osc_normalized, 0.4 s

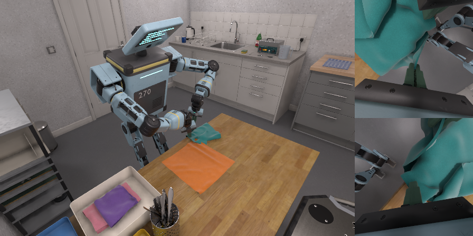R 280 165 768, -2 25 -97, 58 79 19, 0. L 225 275 808, -14 0 -99, -86 -50 12, 3. Base. Camera 1026 -685 1651, -60 59 -54, 72 69 -4

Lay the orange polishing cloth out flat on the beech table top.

[0.000, 0.000, 0.000, 0.000, 0.000, 0.000, 1.00, 0.084, 0.018, 0.038, 0.001, -0.034, -0.117, 1.00, 0.000, 0.000, 0.000]
